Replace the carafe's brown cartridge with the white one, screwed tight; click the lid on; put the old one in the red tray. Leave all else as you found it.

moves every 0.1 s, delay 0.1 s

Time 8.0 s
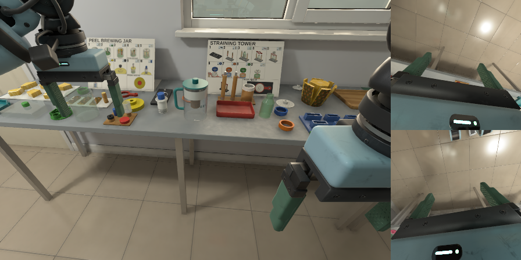C538 R540557274500600500400500500110e608538281 L444555332500600500400500500110e395533282

hold
B502501500
B507504499
B515509498
B523514498
B529517497
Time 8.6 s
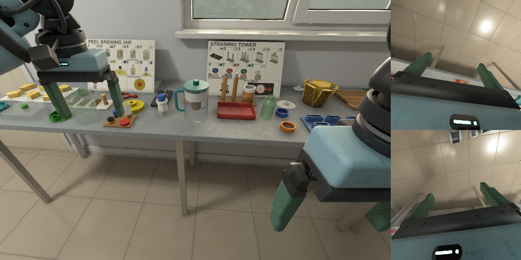C537 R540557274500600500400500500110e609538280 L444555332500600500400500500110e396533281

B535521496
B541524496
B547527495
B551530494
B554532494
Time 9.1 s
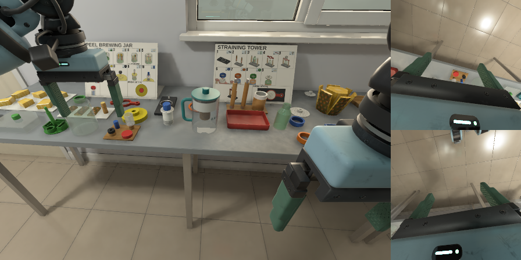C538 R540557274500600500400500500110e608538281 L444555332500600500400500500110e395533282

B557533494
B558534494
B559535494
B559534494
B558533494
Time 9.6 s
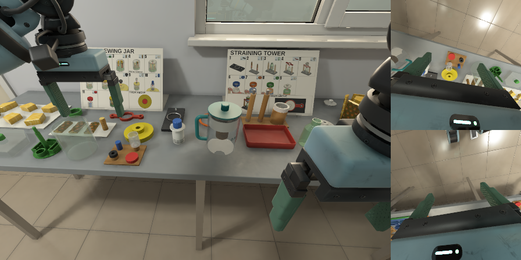C538 R540557274500600500400500500110e608538281 L444555332500600500400500500110e395533282

B556533494
B553531494
B549529495
B544526495
B539523495
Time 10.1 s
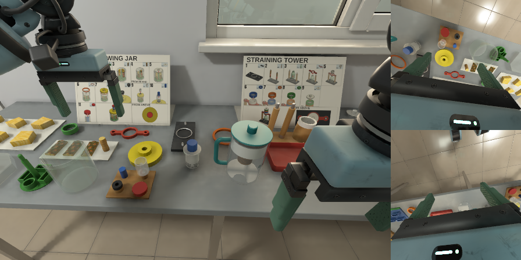C538 R540557274500600500400500500110e608538281 L444555332500600500400500500110e395533282

B534520496
B528516498
B520512498
B513508498
hold
